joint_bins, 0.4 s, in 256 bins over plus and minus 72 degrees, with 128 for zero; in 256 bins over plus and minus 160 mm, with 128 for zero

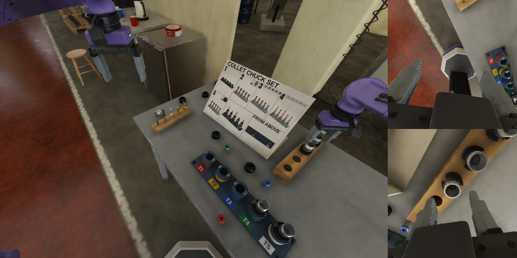R joints 134 73 43 90 -46 -103 48, 492 -477 1002, 0 0 -100, -7 -100 0, 52. L joints 153 11 24 68 15 -109 52, 548 203 1232, 0 0 -100, 0 -100 0, 94. Torso joints 758. Base. Head 0 49. Camera 128 0 1471, 66 0 -75, 0 -100 0

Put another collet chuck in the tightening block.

121 127 126 128 122 140 123 131 128 128 128 128 128 128 128 255 128 128 128 128 128 128
